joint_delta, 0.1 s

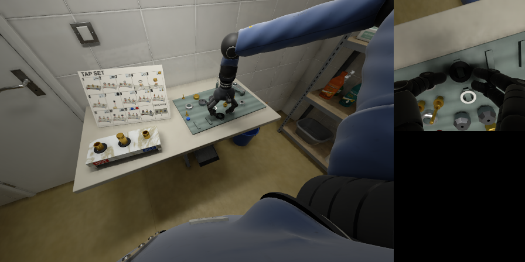R joints 119 50 -127 118 -69 9 74, 666 -332 44, 0 0 -100, 18 98 0, 52, tips 0 -38 162, 15 37 163, -15 36 163. Torso joints 580. Base. Camera 129 -28 591, 62 -18 -77, -28 -96 0

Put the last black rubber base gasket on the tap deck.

R486500500500508487504501t500500501i500500500m500500500 B500500500
